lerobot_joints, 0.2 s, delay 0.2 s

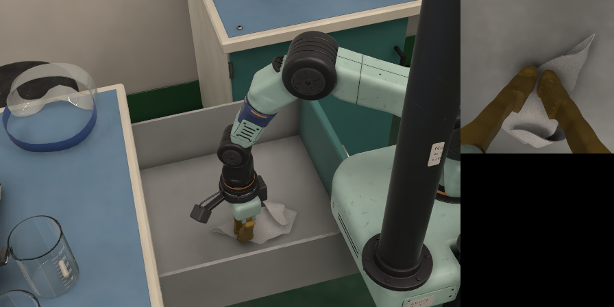R joints -63 63 90 -1 26 -33, 207 291 16, 1 0 -100, 99 12 1, 3. Torso joints 580. Camera -449 408 889, 70 -11 -71, -23 -97 -7
{"j1.pos": -63.3, "j2.pos": 63.5, "j3.pos": 90.2, "j4.pos": -0.6, "j5.pos": 26.0, "j6.pos": -32.8, "grip.pos": 3, "t1.pos": 579.5}

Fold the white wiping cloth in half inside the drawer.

{"j1.pos": -65.5, "j2.pos": 63.3, "j3.pos": 91.4, "j4.pos": -0.3, "j5.pos": 25.1, "j6.pos": -30.8, "grip.pos": 6, "t1.pos": 579.4}
